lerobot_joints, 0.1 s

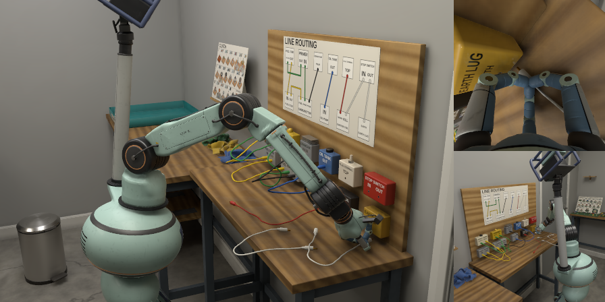R joints 47 53 77 68 44 70, 547 -414 8, 64 15 -75, -73 -17 -66, 0, tips 0 -8 132, 6 4 132, -5 3 131. Torso joints 280. Base. Camera -290 -1508 714, 33 90 -29, 94 -35 -2
{"j1.pos": 47.5, "j2.pos": 52.7, "j3.pos": 76.8, "j4.pos": 67.9, "j5.pos": 43.9, "j6.pos": 69.6, "grip.pos": 0, "thumb_x.pos": 0.0, "thumb_y.pos": -8.3, "thumb_z.pos": 131.8, "index_x.pos": 6.4, "index_y.pos": 3.9, "index_z.pos": 131.6, "middle_x.pos": -5.5, "middle_y.pos": 3.4, "middle_z.pos": 131.3, "t1.pos": 280.1, "forward.pos": 0.0, "left.pos": 0.0, "turn_left.pos": 0.0}

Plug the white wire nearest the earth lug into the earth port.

{"j1.pos": 47.5, "j2.pos": 53.0, "j3.pos": 76.5, "j4.pos": 67.8, "j5.pos": 43.8, "j6.pos": 69.8, "grip.pos": 0, "thumb_x.pos": 0.0, "thumb_y.pos": -4.6, "thumb_z.pos": 132.4, "index_x.pos": 8.1, "index_y.pos": 4.7, "index_z.pos": 132.2, "middle_x.pos": -2.5, "middle_y.pos": 1.4, "middle_z.pos": 132.3, "t1.pos": 280.0, "forward.pos": 0.0, "left.pos": 0.0, "turn_left.pos": 0.0}
